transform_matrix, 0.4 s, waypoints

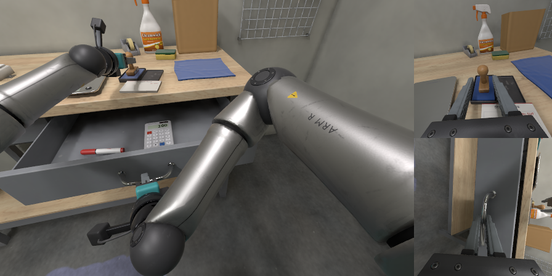R 371 74 48, 84 21 -50, 52 -2 86, 11. L 754 115 227, 95 -14 -28, -15 -99 0, 44. Camera 92 -20 415, 73 -17 -66, -23 -97 0
right matrix: -0.175 0.517 0.838 0.371 0.976 -0.019 0.215 0.074 0.127 0.856 -0.501 0.048; gripper: 0.011
left matrix: 0.276 -0.151 0.949 0.754 -0.045 -0.989 -0.144 0.115 0.960 -0.003 -0.280 0.227; gripper: 0.044

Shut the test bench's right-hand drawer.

right matrix: -0.186 0.521 0.833 0.369 0.976 -0.003 0.219 0.077 0.117 0.854 -0.507 0.047; gripper: 0.000
left matrix: 0.507 -0.194 0.840 0.665 -0.102 -0.981 -0.165 0.101 0.856 -0.002 -0.517 0.206
